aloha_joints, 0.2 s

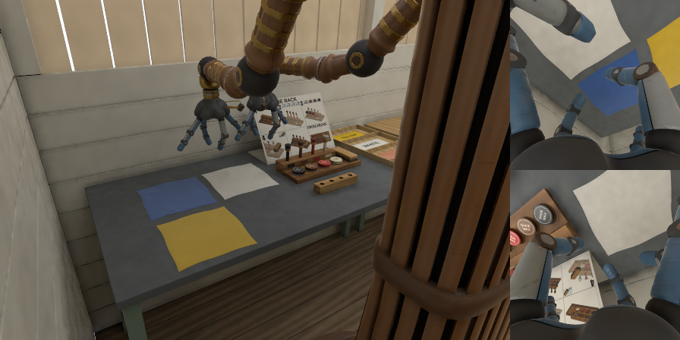R joints -14 33 -3 57 1 -90 1, 753 -59 189, 0 0 -100, 96 26 0, 56, tips 0 -38 179, 146 0 158, 0 38 179, -146 0 157. L joints -7 31 0 60 0 -91 16, 758 162 187, 0 0 -100, -99 -16 0, 56, tips 0 38 179, 145 0 159, 0 -38 179, -146 0 157. Torso joints 693. Base. Camera -375 646 640, 78 -46 -42, -51 -86 -1
[-0.117, 0.535, -0.002, 1.055, -0.003, -1.590, 0.282, 0.29, 0.000, 0.038, 0.179, 0.145, 0.000, 0.159, 0.000, -0.038, 0.179, -0.146, 0.000, 0.157, -0.241, 0.579, -0.047, 0.987, 0.025, -1.565, 0.012, 0.29, 0.000, -0.038, 0.179, 0.146, 0.000, 0.158, 0.000, 0.038, 0.179, -0.146, 0.000, 0.157, 0.693, 0.000, 0.000, 0.000]

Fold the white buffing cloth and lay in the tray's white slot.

[-0.124, 0.551, -0.003, 1.031, -0.001, -1.575, 0.289, 0.29, 0.000, 0.038, 0.179, 0.146, 0.000, 0.158, 0.000, -0.038, 0.179, -0.146, 0.000, 0.158, -0.248, 0.590, -0.047, 0.969, 0.028, -1.553, 0.018, 0.29, 0.000, -0.038, 0.179, 0.147, 0.000, 0.157, 0.000, 0.038, 0.179, -0.146, 0.000, 0.158, 0.693, 0.000, 0.000, 0.000]
